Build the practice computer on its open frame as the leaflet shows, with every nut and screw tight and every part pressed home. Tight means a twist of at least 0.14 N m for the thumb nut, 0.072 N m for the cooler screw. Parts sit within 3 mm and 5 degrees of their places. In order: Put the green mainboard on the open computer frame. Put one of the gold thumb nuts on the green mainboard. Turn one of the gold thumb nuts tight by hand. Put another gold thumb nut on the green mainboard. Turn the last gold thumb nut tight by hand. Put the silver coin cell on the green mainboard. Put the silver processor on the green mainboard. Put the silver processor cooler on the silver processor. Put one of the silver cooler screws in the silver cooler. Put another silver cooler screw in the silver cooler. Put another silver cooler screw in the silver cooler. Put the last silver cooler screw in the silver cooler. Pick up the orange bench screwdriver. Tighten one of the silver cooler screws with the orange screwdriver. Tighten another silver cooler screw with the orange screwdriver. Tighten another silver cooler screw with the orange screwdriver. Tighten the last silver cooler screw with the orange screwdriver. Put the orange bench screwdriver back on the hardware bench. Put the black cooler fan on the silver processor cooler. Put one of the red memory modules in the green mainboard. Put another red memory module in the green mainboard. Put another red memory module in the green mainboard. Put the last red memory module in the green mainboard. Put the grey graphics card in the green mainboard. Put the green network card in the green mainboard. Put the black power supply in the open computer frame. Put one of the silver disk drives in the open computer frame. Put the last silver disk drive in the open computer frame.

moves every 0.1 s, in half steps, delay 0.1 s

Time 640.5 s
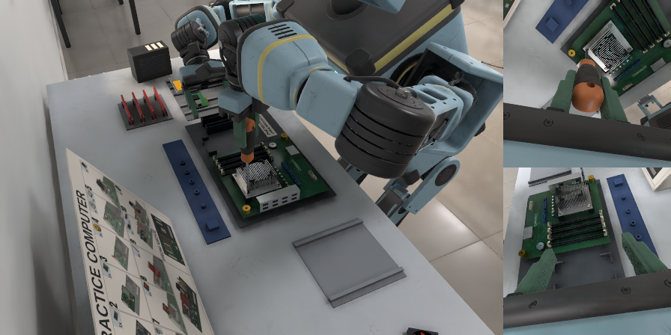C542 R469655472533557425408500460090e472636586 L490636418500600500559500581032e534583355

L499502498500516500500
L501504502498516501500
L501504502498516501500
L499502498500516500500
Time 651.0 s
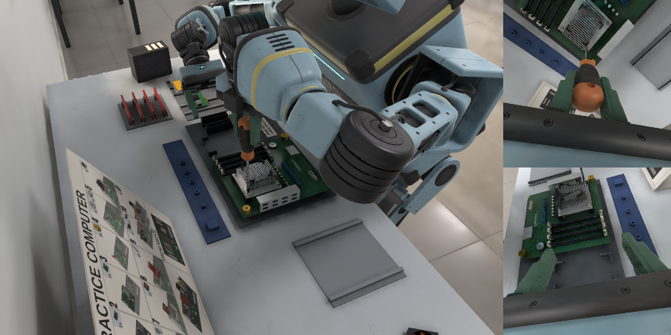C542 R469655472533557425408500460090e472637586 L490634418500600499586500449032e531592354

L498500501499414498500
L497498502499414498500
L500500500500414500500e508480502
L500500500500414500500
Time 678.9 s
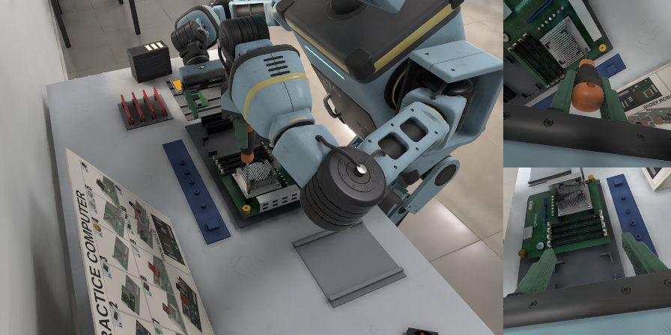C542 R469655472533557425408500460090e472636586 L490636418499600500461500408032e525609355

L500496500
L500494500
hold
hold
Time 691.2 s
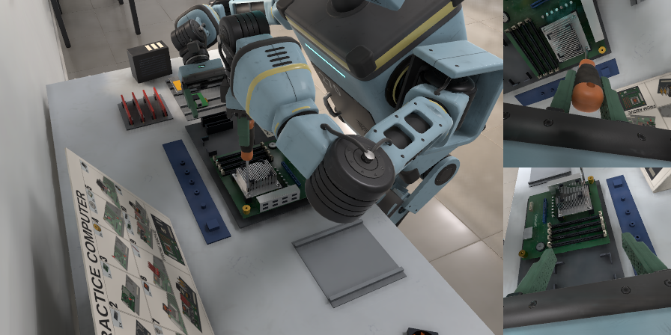C542 R469655472533557425408500460090e472636586 L490635418499600499495499400032e528598354

L498496501500412500500e508470502
L501502502500410500500
L499500498500410500500
L500498500500410500500e507480500
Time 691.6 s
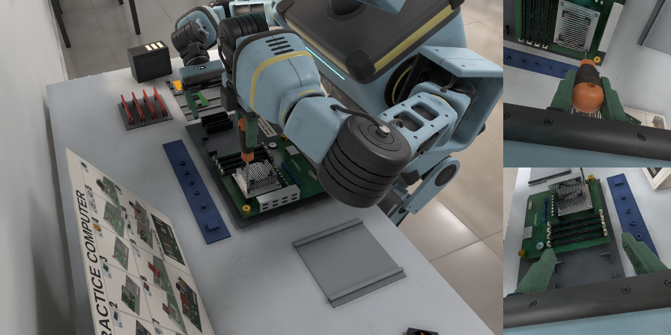C542 R469655472533557425408500460090e472636586 L490635418499600499559500420032e530594354

L501500502500410500500
L500498500500412500500
L499500498502412499500e508480502
L499500498502410499500
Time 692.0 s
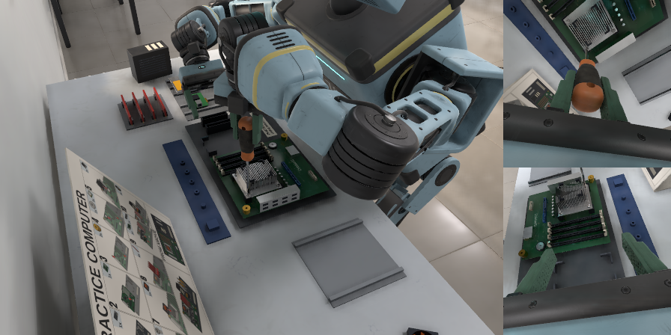C542 R469655472533557425408500460090e472637586 L490635418500600500597500475032e532589354

L500498500500410500500
L498498501499410498500e505480504
L499500503499412498500
L500500500500410500500
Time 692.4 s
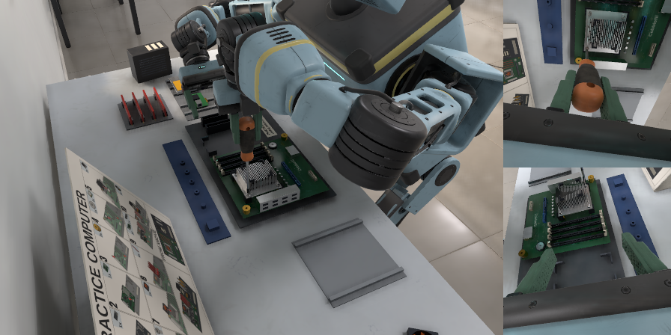C542 R469655472533557425408500460090e472636586 L490635418501600500591499542032e533585355

L500500500500410500500
L500498500500410500500
L502498499500410500500
L500498500500410500500
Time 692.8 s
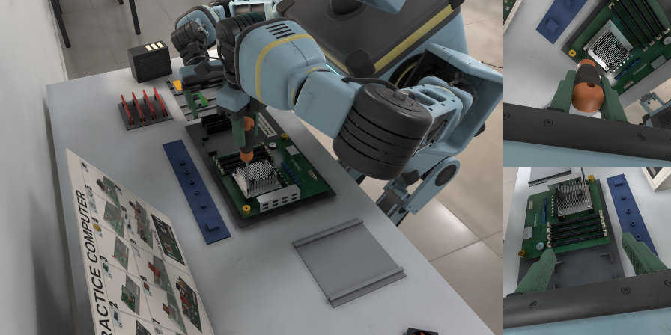C542 R469655472533557425408500460090e472636586 L490635418501600500544499590032e534582355

L500500500500412500500e509480504
L500500500500412500500
L500498500500410500500
L500498500500410500500e510476505
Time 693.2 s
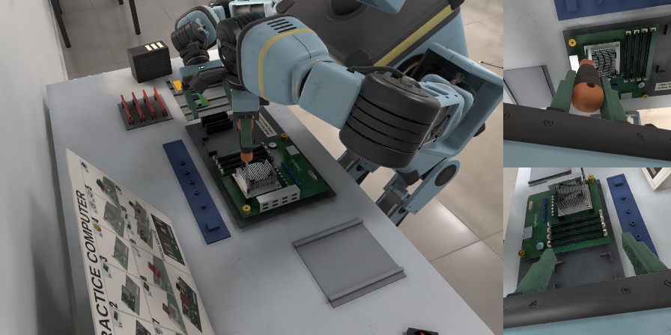C542 R469655472533557425408500460090e472637586 L490635418500600501478499598032e536578356

L500500500500410500500
L500500500500410500500e502498499
L500500500500412500500
L500500500500410500500e502498499
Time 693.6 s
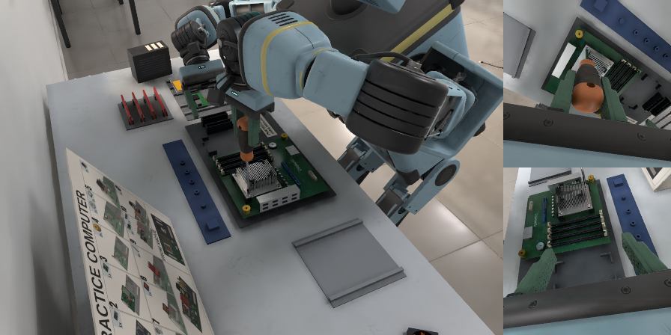C542 R469655472533557425408500460090e472636586 L490635418500600501421499562032e537576357

L500498500500430500500e498506497
L500500500500466500500
hold
hold
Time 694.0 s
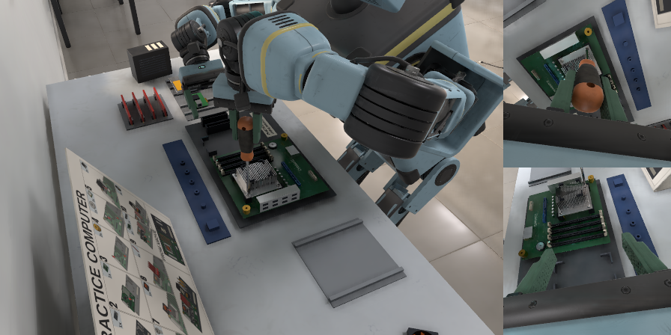C542 R469655472533557425408500460090e472636586 L490635418500600501403499525032e536577356

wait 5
L501498502
hold
hold
hold
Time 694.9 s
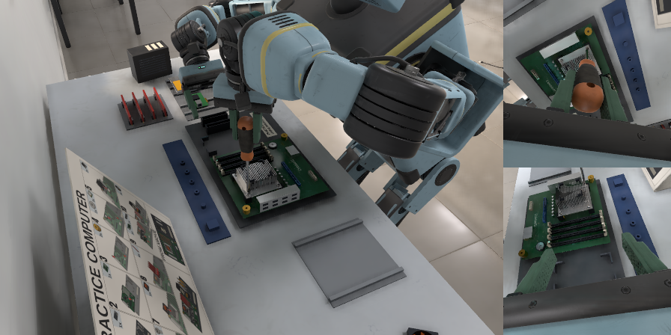C542 R469655472533557425408500460090e472636586 L490635418500600501403499526032e536577356

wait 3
L500502500
L500504500
L498504501
L498504501
L500504500
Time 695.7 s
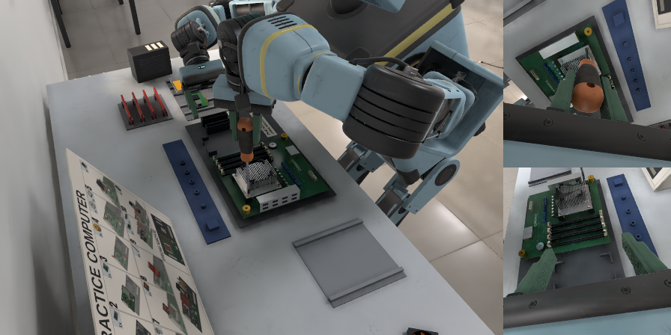C542 R469655472533557425408500460090e472636586 L489635418500600501403499526032e536577356

L502504499
L500504500
L500506500
hold
hold
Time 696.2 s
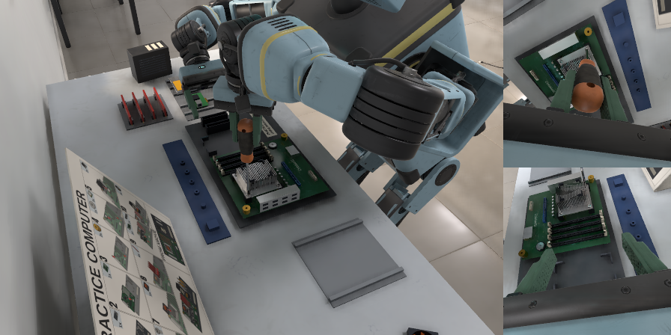C542 R469655472533557425408500460090e472636586 L490636418500600501403499526032e536577356

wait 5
L500508500
L500508500500512500500
L500508500500536500500
L500506500500552500500
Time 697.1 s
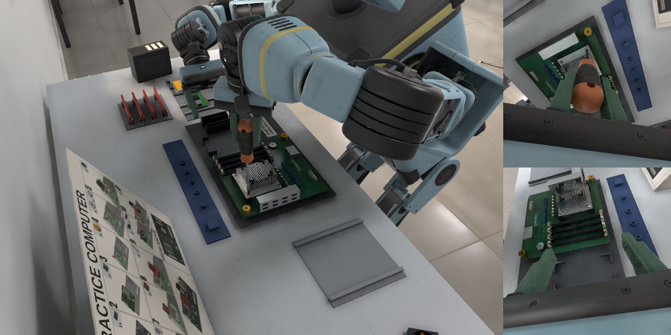C542 R469655472533557425408500460090e472636586 L490636418499600501406499533032e535578356

L499508498502556499500
L499508498502558499500
L500508500500558500500
L500506500500558500500
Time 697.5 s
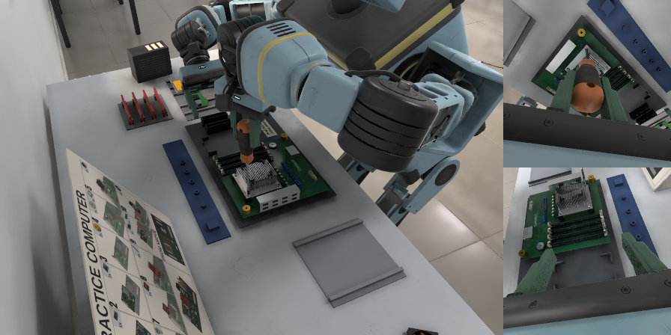C542 R469655472533557425408500460090e472636586 L490636418500600501427499569032e534582355

L500508500500558500500
L500508500500558500500
L500508500500558500500
L500506500500558500500
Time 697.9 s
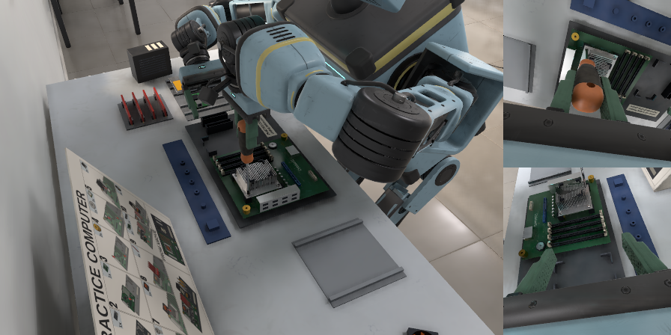C542 R469655472533557425408500460090e472636586 L490636418500600501463499593032e533586354

L500508500500558500500
L500508500500558500500
L500508500500558500500
L498508497502558499500
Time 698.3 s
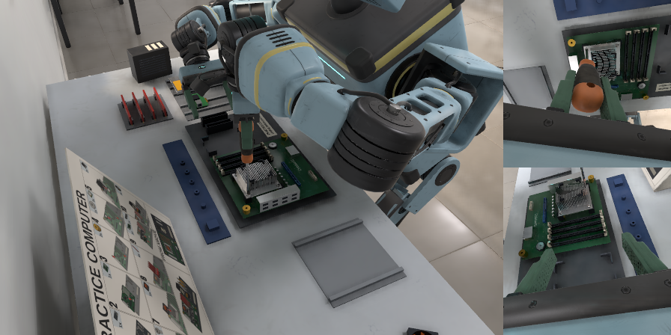C542 R469655472533557425408500460090e472636586 L490636418500600500506500600032e532589354

L498508497502558499500
L500508500500558500500
L501508502498558501500
L500506500500558500500
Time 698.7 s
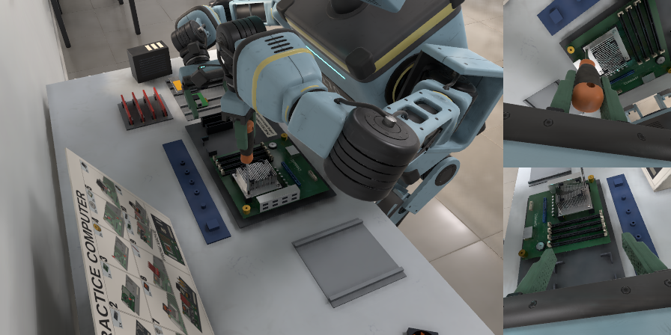C542 R469655472533557425408500460090e472636586 L490636418501600500552499585032e530592354

L500508500500558500500
L500508500500558500500
L500508500500558500500
L500508500500558500500
